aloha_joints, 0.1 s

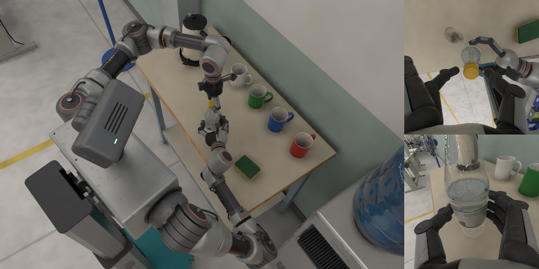R joints 28 31 -75 119 -14 -32 141, 501 61 87, 58 77 -26, 80 -60 0, 57, tips 0 -41 145, 23 32 147, 0 34 147, -23 33 146. L joints 91 24 -81 94 -88 99 -46, 503 67 218, 0 -1 -100, -44 -90 1, 47, tips 0 34 145, 23 -102 129, 0 -32 146, -23 -102 130. Torso joints 730. Base. Camera -36 -457 1206, 35 39 -85, 72 -69 -2
[1.588, 0.423, -1.419, 1.641, -1.542, 1.722, -0.810, 0.38, 0.000, 0.034, 0.145, 0.023, -0.102, 0.129, 0.000, -0.032, 0.146, -0.023, -0.102, 0.130, 0.491, 0.534, -1.300, 2.069, -0.243, -0.557, 2.464, 0.45, 0.000, -0.041, 0.145, 0.023, 0.032, 0.147, 0.000, 0.034, 0.147, -0.023, 0.033, 0.146, 0.730, 0.000, 0.000, 0.000]

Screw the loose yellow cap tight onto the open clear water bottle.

[1.588, 0.423, -1.419, 1.641, -1.542, 1.722, -0.814, 0.38, 0.000, 0.033, 0.145, 0.023, -0.103, 0.129, 0.000, -0.032, 0.146, -0.023, -0.103, 0.130, 0.492, 0.535, -1.301, 2.070, -0.242, -0.558, 2.463, 0.34, 0.000, -0.008, 0.136, 0.023, 0.014, 0.143, 0.000, 0.015, 0.142, -0.023, 0.014, 0.142, 0.730, 0.000, 0.000, 0.000]
